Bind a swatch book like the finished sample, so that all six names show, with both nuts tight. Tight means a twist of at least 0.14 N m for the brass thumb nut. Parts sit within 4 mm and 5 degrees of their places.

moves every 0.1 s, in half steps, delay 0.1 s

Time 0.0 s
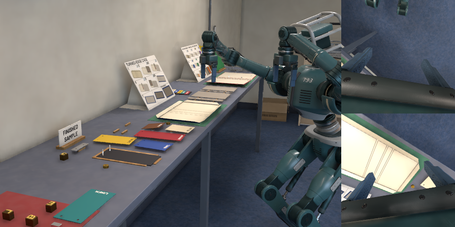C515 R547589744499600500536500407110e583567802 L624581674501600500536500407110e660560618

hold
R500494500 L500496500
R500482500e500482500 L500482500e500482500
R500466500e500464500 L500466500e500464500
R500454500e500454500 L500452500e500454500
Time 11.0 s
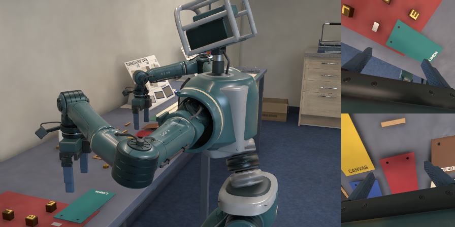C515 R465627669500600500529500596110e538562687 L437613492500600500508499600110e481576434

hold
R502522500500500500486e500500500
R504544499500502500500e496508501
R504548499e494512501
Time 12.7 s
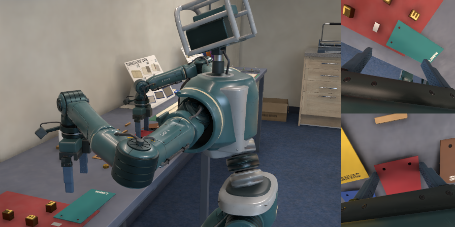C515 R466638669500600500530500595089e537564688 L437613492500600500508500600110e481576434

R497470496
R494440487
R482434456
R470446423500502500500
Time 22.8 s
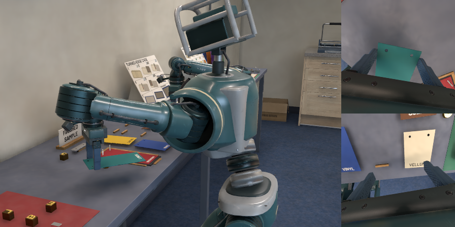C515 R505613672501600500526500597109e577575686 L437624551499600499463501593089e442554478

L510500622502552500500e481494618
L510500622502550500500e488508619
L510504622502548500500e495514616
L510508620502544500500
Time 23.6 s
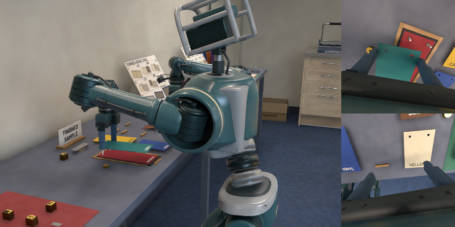C515 R505613672501600500526500597109e577575686 L442626601501600499530500595089e439558527

L500510528
L499504510
L498500500502500500500
hold
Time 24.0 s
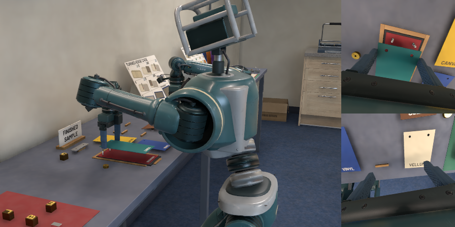C515 R505613672501600500526500597109e577575686 L443629609500600500537500593089e441561534

L498500500
L498504502
L497508504
L495508507
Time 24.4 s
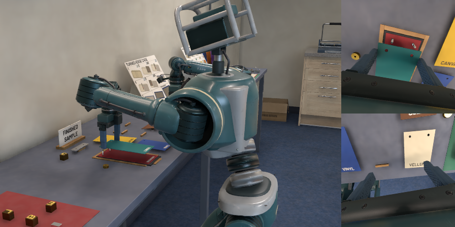C515 R505613672501600500526500597109e577575686 L442629609500600500537500593089e441561534

L495508507500502500500
L495508507
L493508507
L495506507
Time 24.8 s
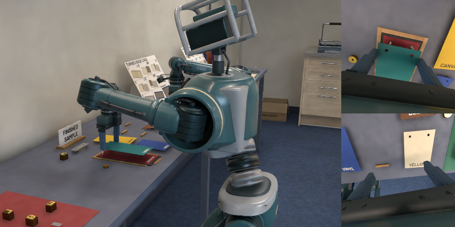C515 R505613672501600500526500597109e577575686 L441631610500600500538500593089e441562536

L495508507
L497510504
L500510502
L500510500
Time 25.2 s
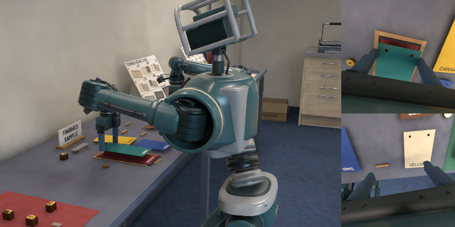C515 R505613672501600500526500597109e577575686 L440633612500600500538500593089e441564537

L500512500
L500512500
L500510500
L500510500
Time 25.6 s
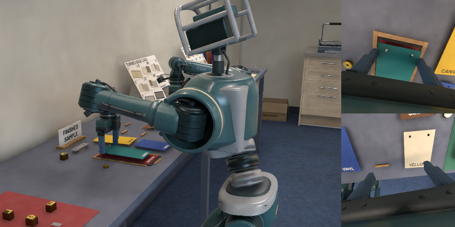C515 R505613672501600500526500597109e577575686 L440635612500600500537500593089e441565537

L500512500
L500512500
L500512500
L500512500
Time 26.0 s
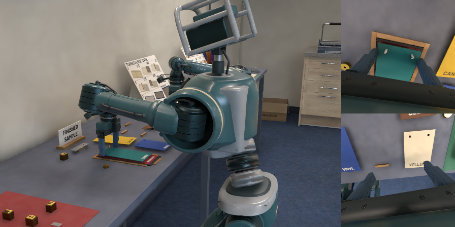C515 R505613672501600500526500597109e577575686 L440637612500600500537500593089e441566538

L500508500
L500500500
hold
hold
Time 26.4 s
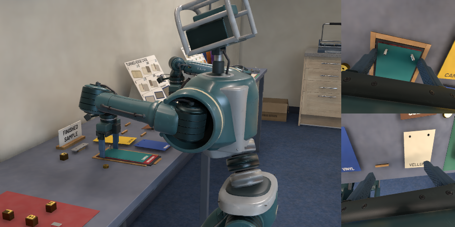C515 R505613672501600500526500597109e577575686 L440639612500600500537500593089e441567538

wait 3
L500500500500500500514
L500500500500500500509
hold
hold
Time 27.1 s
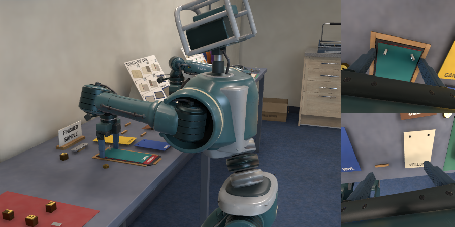C515 R505613672501600500526500597109e577575686 L440639612500600500537500593098e441567538

hold
R479504495 L499478496
R450508489 L499446492500500500511
R423512482 L497430466
